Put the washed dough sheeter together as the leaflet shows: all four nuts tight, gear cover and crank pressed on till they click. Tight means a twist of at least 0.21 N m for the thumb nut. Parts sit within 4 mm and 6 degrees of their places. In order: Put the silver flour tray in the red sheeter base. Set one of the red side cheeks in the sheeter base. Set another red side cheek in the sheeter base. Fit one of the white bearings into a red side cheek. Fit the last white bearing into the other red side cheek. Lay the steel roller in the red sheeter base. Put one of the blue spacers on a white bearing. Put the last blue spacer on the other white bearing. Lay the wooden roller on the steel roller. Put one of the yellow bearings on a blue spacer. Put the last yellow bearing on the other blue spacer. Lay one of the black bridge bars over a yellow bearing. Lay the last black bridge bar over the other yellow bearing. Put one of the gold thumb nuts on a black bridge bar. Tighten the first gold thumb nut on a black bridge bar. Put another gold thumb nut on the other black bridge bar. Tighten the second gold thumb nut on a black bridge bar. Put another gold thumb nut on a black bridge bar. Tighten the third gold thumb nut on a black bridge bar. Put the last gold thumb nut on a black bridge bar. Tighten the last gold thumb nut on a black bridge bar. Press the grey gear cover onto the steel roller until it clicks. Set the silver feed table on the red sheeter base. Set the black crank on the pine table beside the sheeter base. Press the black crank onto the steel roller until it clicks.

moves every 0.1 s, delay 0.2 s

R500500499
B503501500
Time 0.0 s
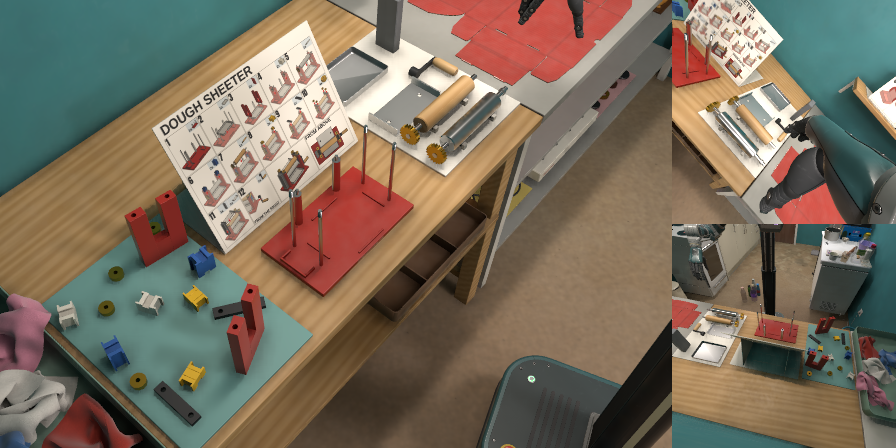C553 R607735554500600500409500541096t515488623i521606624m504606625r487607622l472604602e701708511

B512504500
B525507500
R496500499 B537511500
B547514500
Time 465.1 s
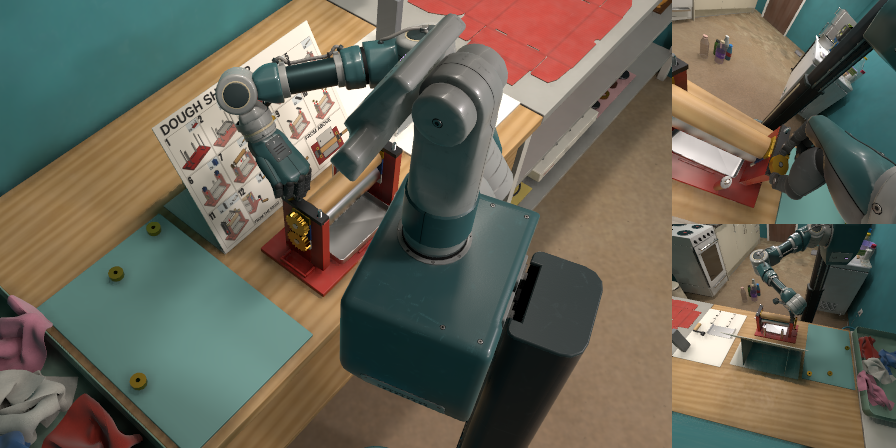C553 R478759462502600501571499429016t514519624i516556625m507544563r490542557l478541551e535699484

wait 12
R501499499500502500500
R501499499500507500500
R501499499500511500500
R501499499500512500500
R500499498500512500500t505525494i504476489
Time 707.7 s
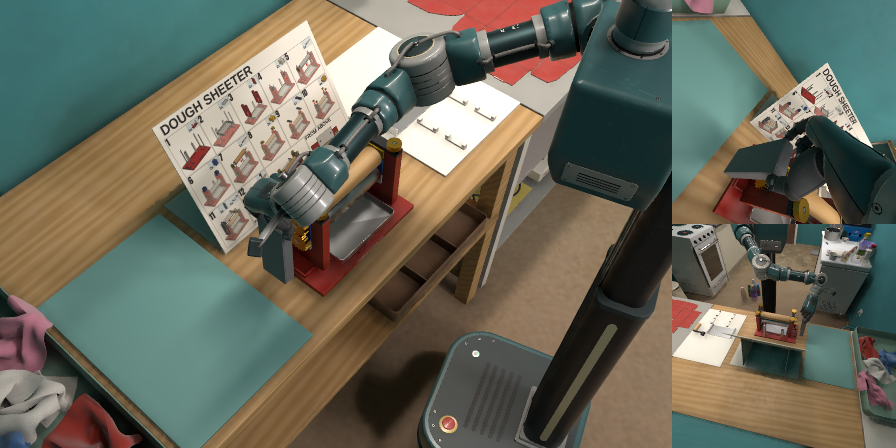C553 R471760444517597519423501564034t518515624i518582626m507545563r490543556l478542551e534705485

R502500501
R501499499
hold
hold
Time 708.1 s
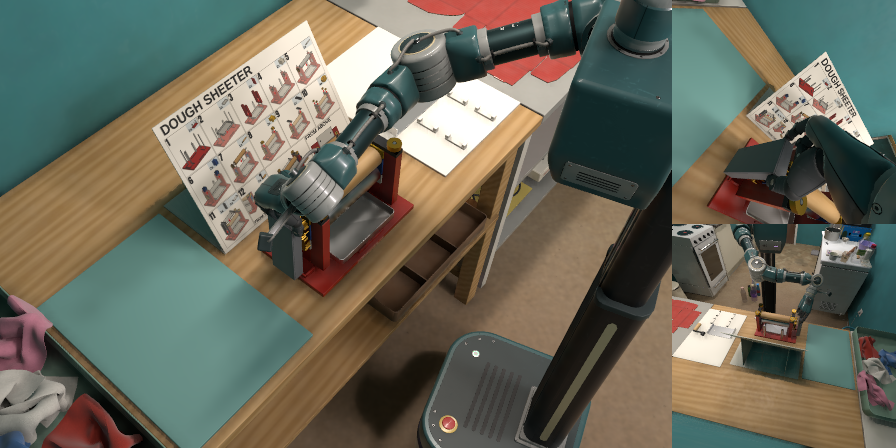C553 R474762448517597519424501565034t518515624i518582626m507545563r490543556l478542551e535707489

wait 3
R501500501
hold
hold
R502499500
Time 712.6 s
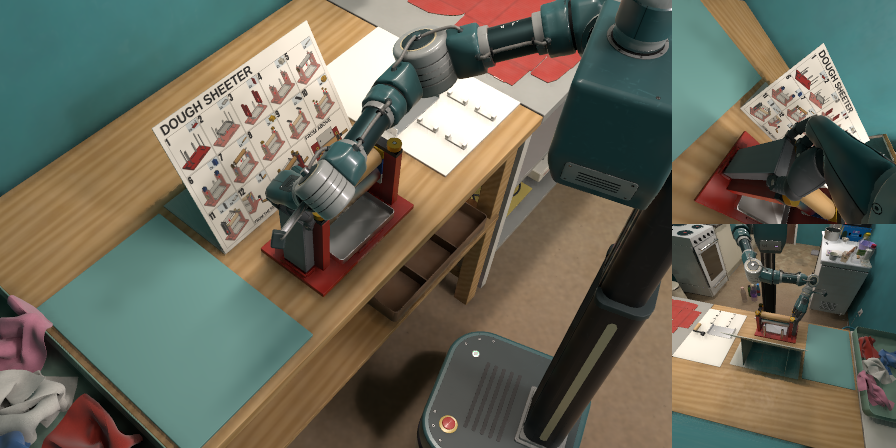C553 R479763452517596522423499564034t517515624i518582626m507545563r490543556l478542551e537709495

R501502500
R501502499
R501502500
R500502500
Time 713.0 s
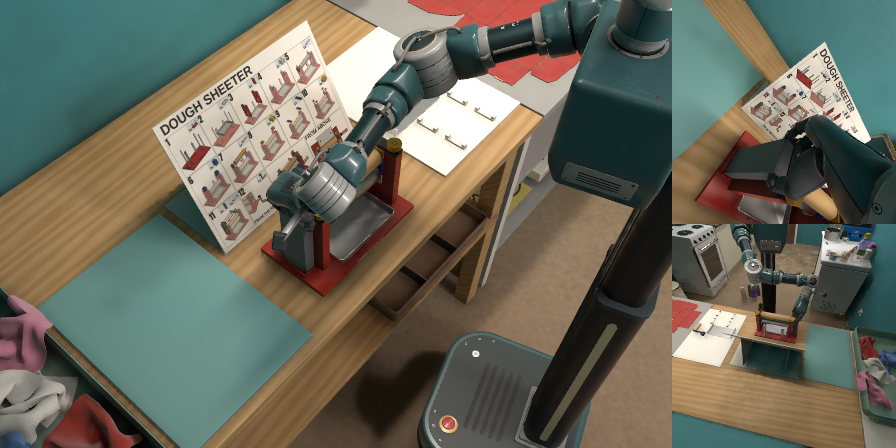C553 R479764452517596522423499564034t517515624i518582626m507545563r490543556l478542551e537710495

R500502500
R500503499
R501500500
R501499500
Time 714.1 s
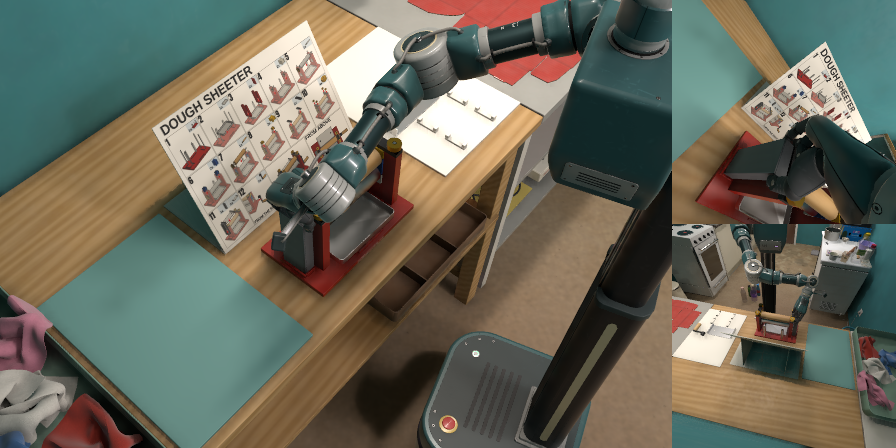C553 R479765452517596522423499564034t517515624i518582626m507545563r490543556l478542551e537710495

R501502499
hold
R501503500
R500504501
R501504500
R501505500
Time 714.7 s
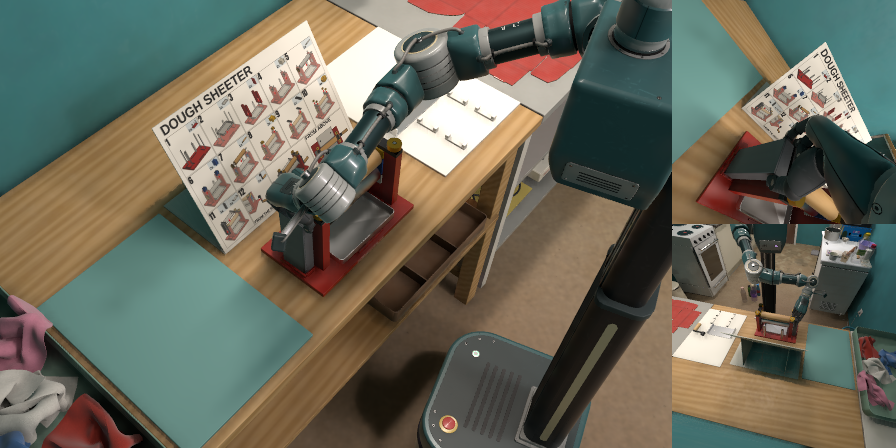C553 R478765452517596521423499564034t517515624i517582626m507545563r490543556l478542551e537710494

R501506500
R502506500
R502507501
hold
R501508500
R501509500
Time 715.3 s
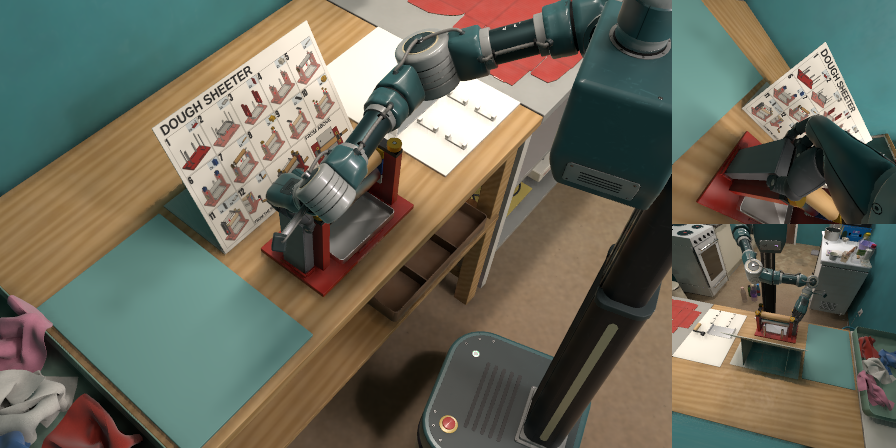C553 R478765452516596521423499564033t517515624i517582626m507545563r490543556l478542551e537711494

hold
R502509501t502540488
hold
R501509501
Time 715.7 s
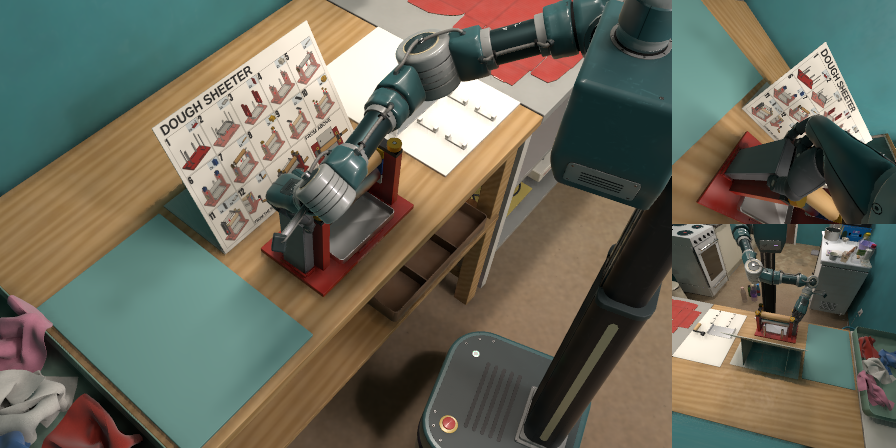C553 R478765452516596521423499564033t516515624i516582625m507545563r490543556l478542551e537711494

R501509501
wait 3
R501510501
R501511501
hold
R501512501
hold
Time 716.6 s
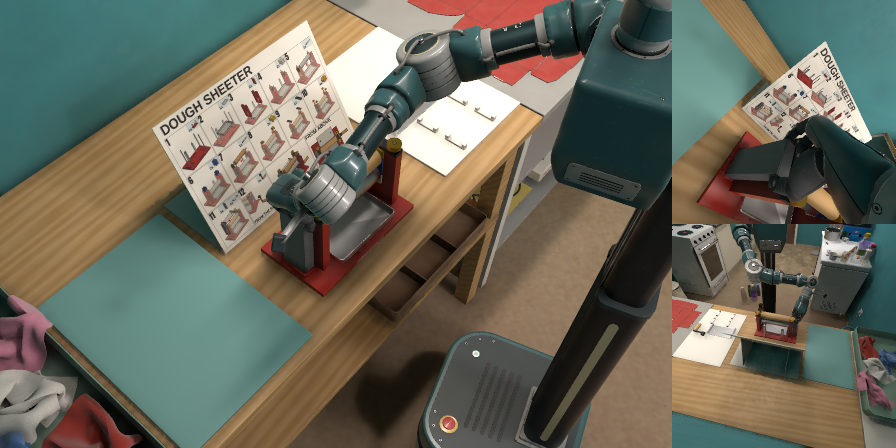C553 R478765452516596521424498565033t514515624i516582625m507545563r490543556l478542551e537711494

R501513501
R500514501
R500515501
hold
R501516502
R500517502
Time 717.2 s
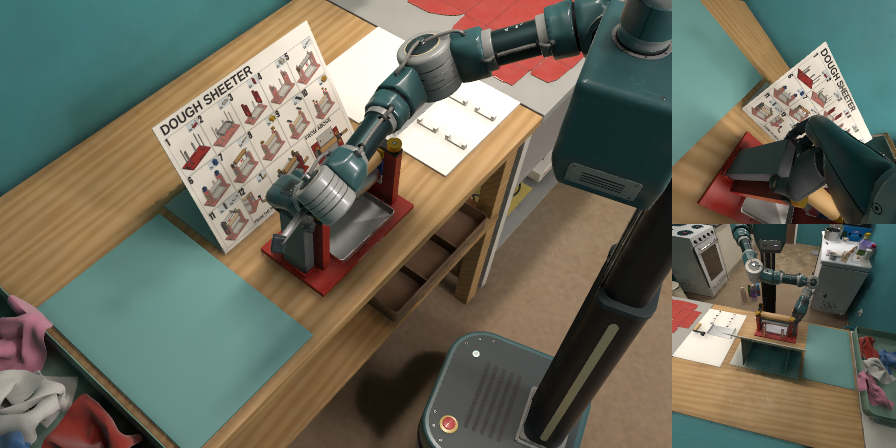C553 R478766451516596521424498565033t513515624i515582625m507545563r490543556l478542551e537711493

hold
R498501499500500500500
hold
hold
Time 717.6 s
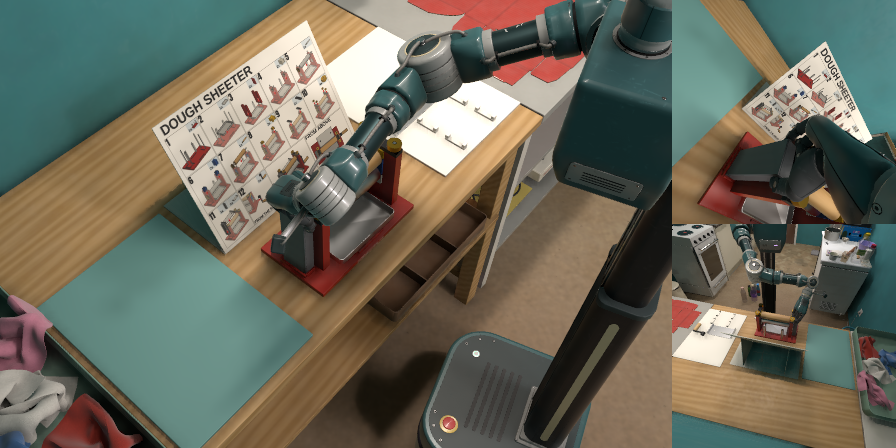C553 R478766451516596522424498565033t512515624i515582625m507545563r490543556l478542551e537711493

hold
R502504501
hold
hold
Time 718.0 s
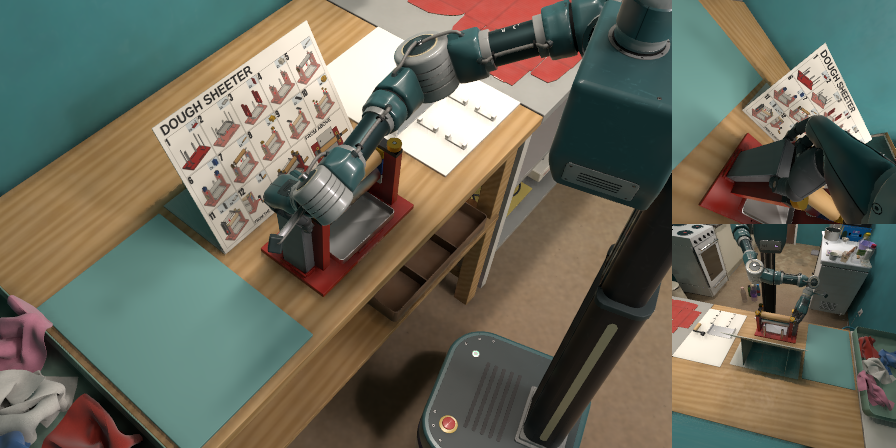C553 R477765451516596521424498565034t513515624i517582626m507545563r490543556l478542551e537711493

R501503501
hold
R501502502
R502501502
R502500502
R503500502
R503499501t507540488i502460488
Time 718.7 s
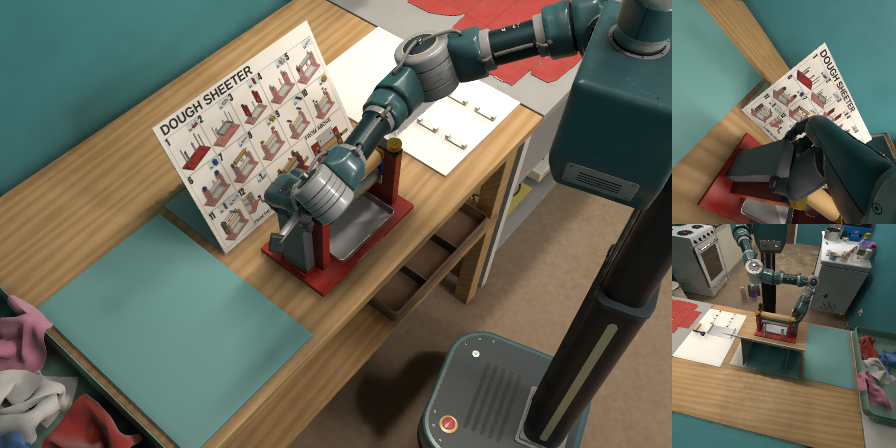C553 R478765451516596521424498565034t513515624i518582626m507545563r490543556l478542551e537711493

R502497501
R501495500500500501500
R501494501
R501495500500501501500
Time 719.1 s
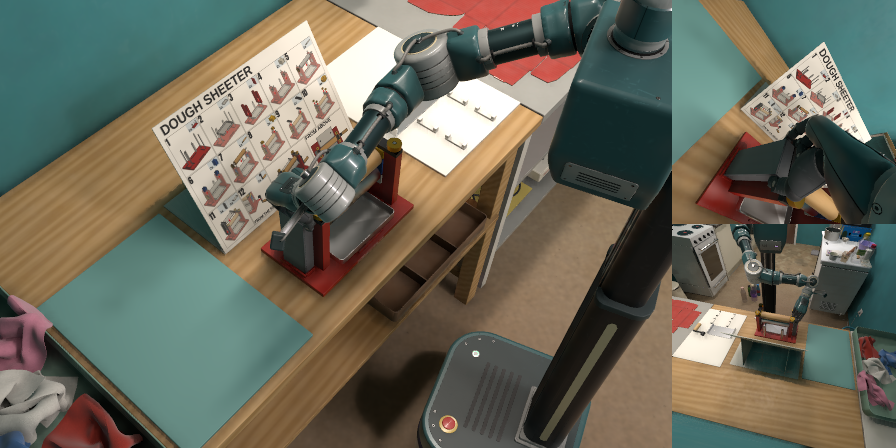C553 R478764452516596521424499565034t515515624i516582625m507545563r490543556l478542551e537711494

R501495500
R501494500
R501492500501501502500
R501491499t503541487
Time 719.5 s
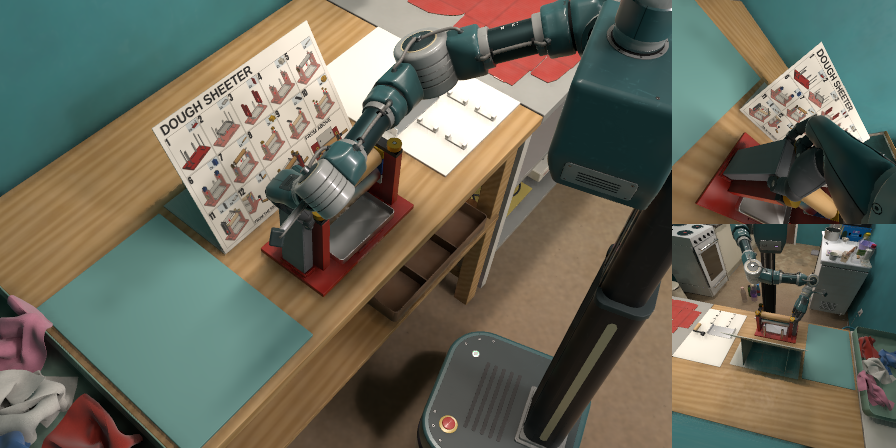C553 R478763452516597520425499566034t516515624i516582625m507545563r490543556l478542551e537710495

R502499500500500500500
R502499499500499501500
hold
R501498500501500501500
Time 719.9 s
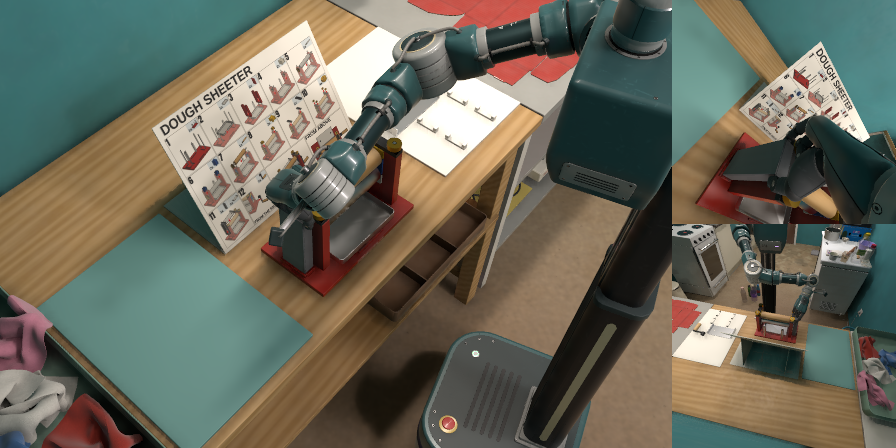C553 R478763452516597520425499566034t515514624i516581626m507545563r490543556l478542551e537711495

R501498500
hold
hold
R501498499501501501500
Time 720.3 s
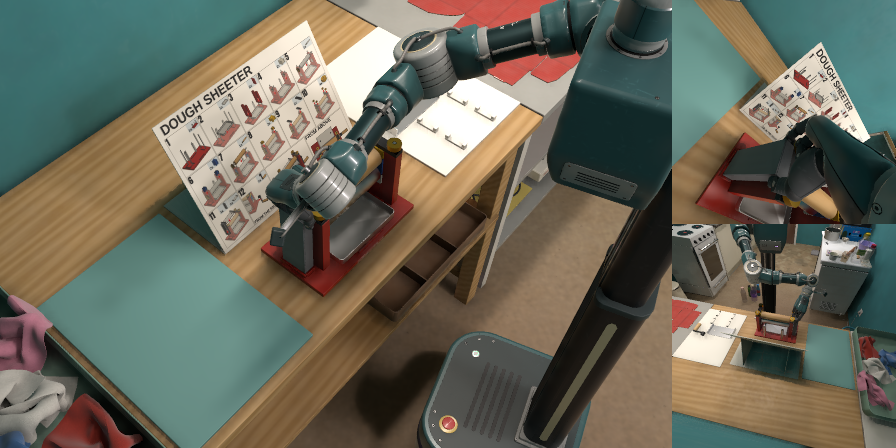C553 R478763452516597520425498566034t515515624i516582626m507545563r490543556l478542551e537711495

R500499498
R500500498
R499500497
R499499499
R500497499
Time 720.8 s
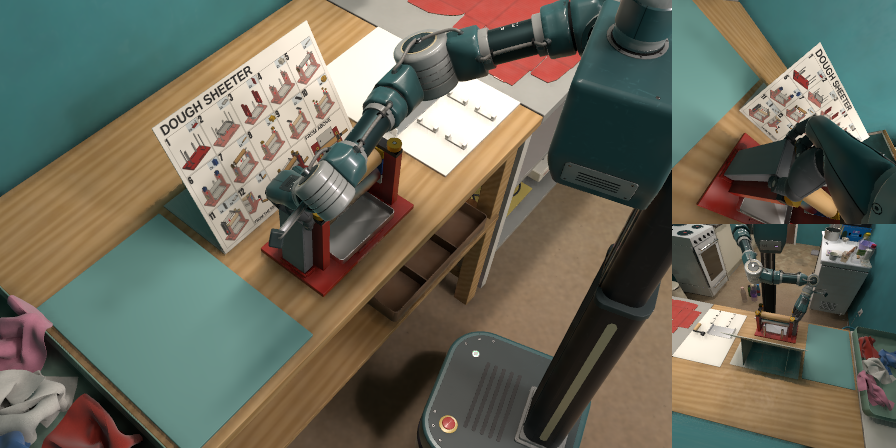C553 R478763451515597521425498566034t514515624i516581625m507545563r490543556l478542551e537711494

R500496501500500501500
R501496500
R502495500
R502494499
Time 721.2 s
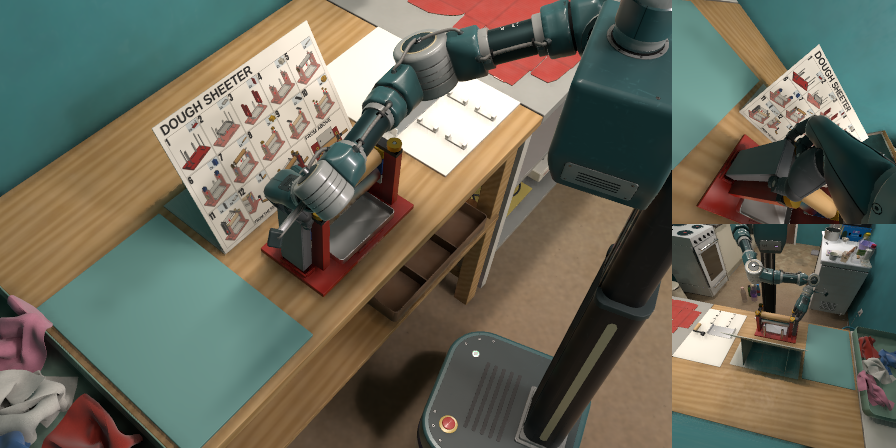C553 R477762451515597521425497566034t514515624i515581625m507545563r490543556l478542551e537710494

R501495499501500500500
R501496499
R501495499
R502495500
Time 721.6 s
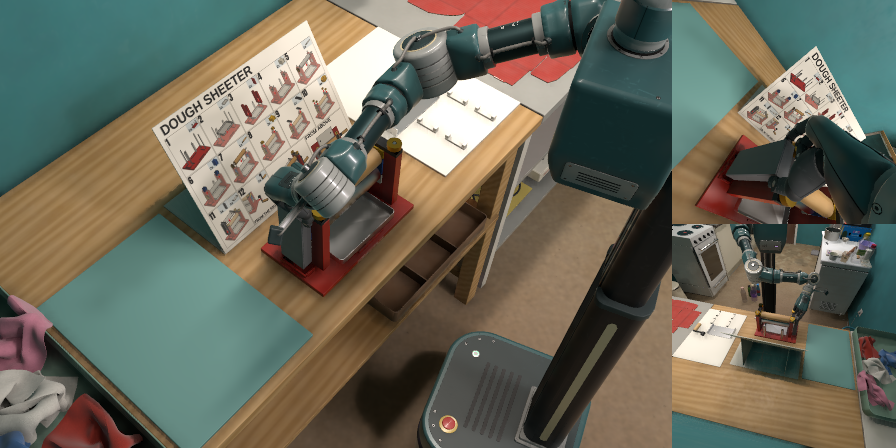C553 R478760451515597521425497566034t514515624i515582625m507545563r490543556l478542551e537710494

R501495501
R501495501501500500500
R500495500
R501496499
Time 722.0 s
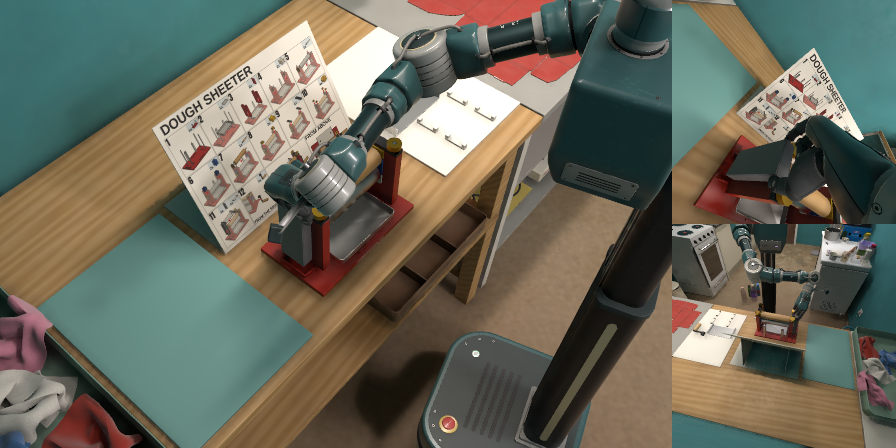C553 R478759451515597521425497566034t514515624i515581625m507545563r490543556l478542551e536709494

R501496499
R501495500501501500500
R501496500
hold
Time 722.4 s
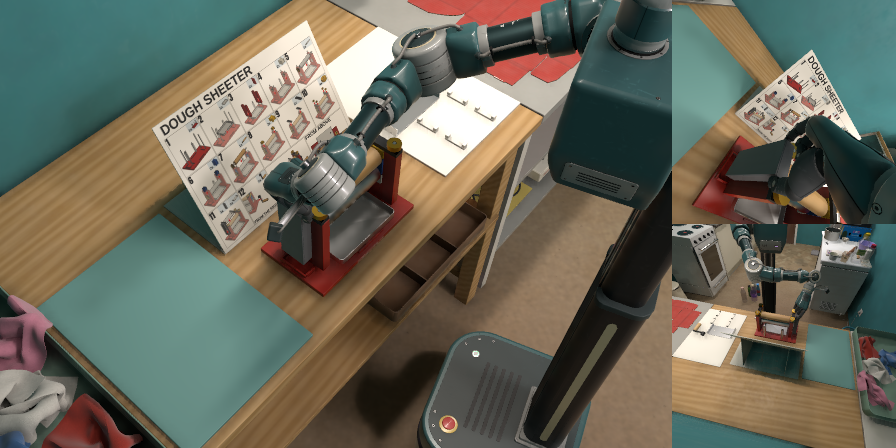C553 R478757451515596522425497566034t514515624i515581625m507545563r490543556l478542551e536708494

hold
hold
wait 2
R501500500
R501501500500499500500
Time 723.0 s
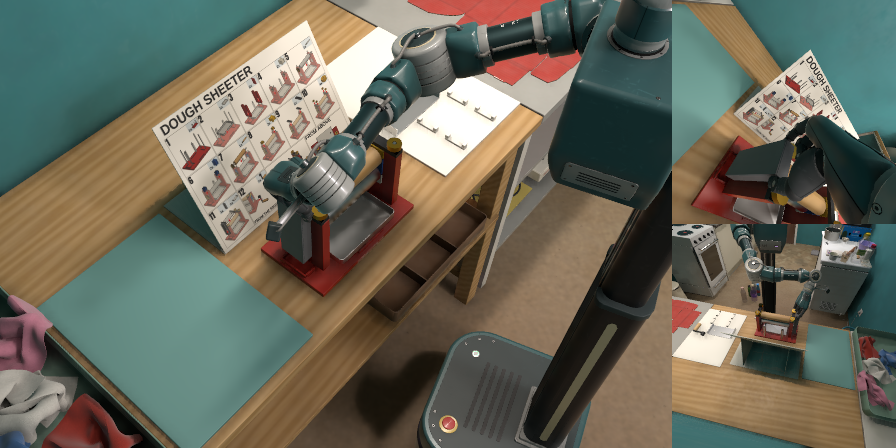C553 R478756451515596523426496567034t514515624i515581625m507545563r490543556l478542551e536708493

R501503500499499500500
R501505500t505540488
R501506500
R501505499499499501500
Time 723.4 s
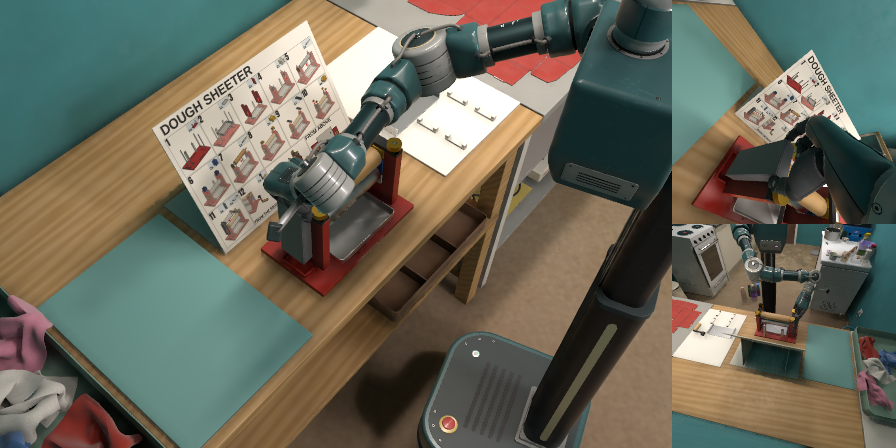C553 R478757451516596522425497566034t514515624i515582625m507545563r490543556l478542551e536708494

R502504499
hold
R502501499500500500500
hold
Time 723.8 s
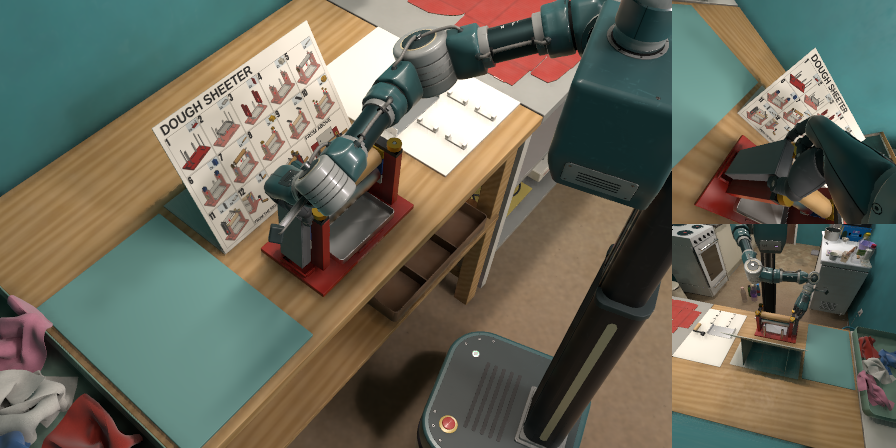C553 R478760451515597521425497566034t515514624i515581625m507545563r490543556l478542551e537709494

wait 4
R501500500
R501501500499500499500
R501503501499499499500
R501504501499499499500
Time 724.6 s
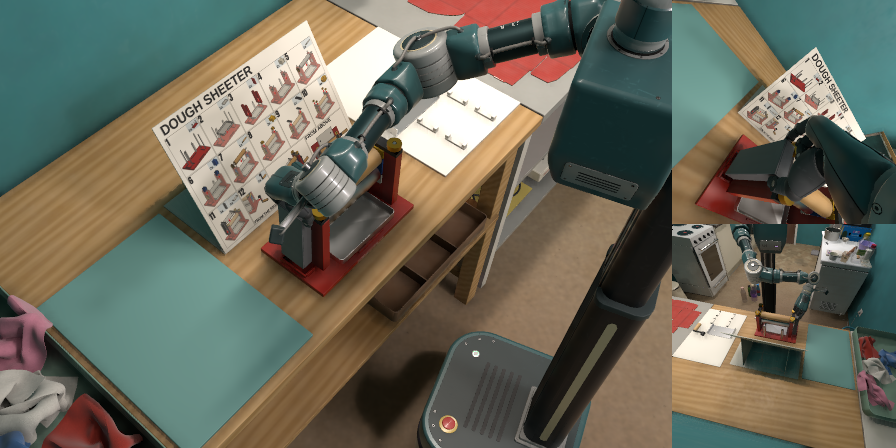C553 R478760451515597521425497566034t515514624i515581625m507545563r490543556l478542551e537710494

R502503500
hold
R501500500
hold
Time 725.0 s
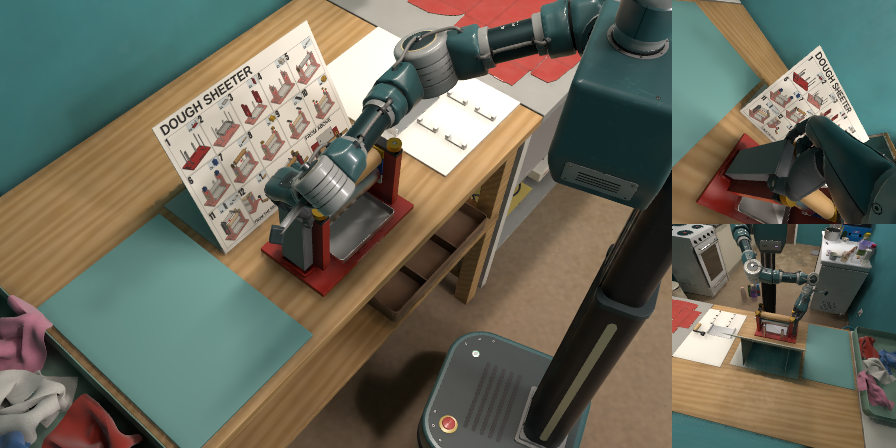C553 R478761451516597520424499565034t515514624i515581625m507545563r490543556l478542551e537710495

R501500500
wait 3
R501500499
R501501499
R501503499t503541488
R501503500
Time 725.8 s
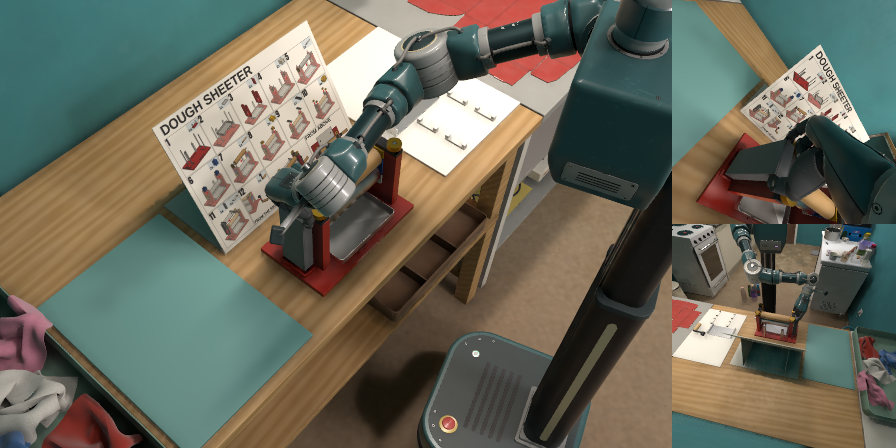C553 R478762451516597520424499565034t515514624i515581625m507545563r490543556l478542551e537711495

R501503500
R501503500
R501503500
R500503500t504541487i505460487
